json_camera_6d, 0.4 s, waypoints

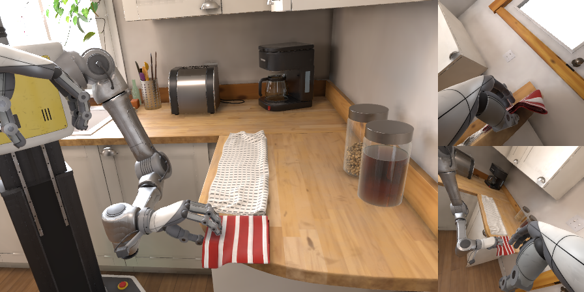R -270 -28 497, 12 90 41, 78 -34 53, 71, tips 12 7 134, 25 95 135, 7 95 135, -12 95 131. L -22 218 756, 85 51 11, -51 76 39, 26, tips 17 -39 134, 25 -81 135, 6 -80 135, -11 -77 131. Camera 492, -7 -92 -38
{"right": {"position": [-0.270, -0.028, 0.497], "rotation": [-0.619, -0.258, 0.742, 0.777, -0.342, 0.529], "gripper": 0.071, "thumb": [0.012, 0.007, 0.134], "index": [0.025, 0.095, 0.135], "middle": [0.007, 0.095, 0.135], "ring": [-0.012, 0.095, 0.131]}, "left": {"position": [-0.022, 0.218, 0.756], "rotation": [-0.114, 0.394, -0.912, -0.513, 0.763, 0.394], "gripper": 0.026, "thumb": [0.017, -0.039, 0.134], "index": [0.025, -0.081, 0.135], "middle": [0.006, -0.080, 0.135], "ring": [-0.011, -0.077, 0.131]}}

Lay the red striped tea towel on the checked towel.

{"right": {"position": [-0.270, -0.027, 0.497], "rotation": [-0.619, -0.258, 0.742, 0.777, -0.341, 0.529], "gripper": 0.071, "thumb": [0.012, 0.008, 0.134], "index": [0.025, 0.095, 0.135], "middle": [0.007, 0.094, 0.135], "ring": [-0.012, 0.095, 0.131]}, "left": {"position": [-0.023, 0.219, 0.756], "rotation": [-0.116, 0.398, -0.910, -0.518, 0.758, 0.397], "gripper": 0.009, "thumb": [0.018, -0.053, 0.128], "index": [0.024, -0.072, 0.134], "middle": [0.006, -0.076, 0.134], "ring": [-0.011, -0.075, 0.131]}}
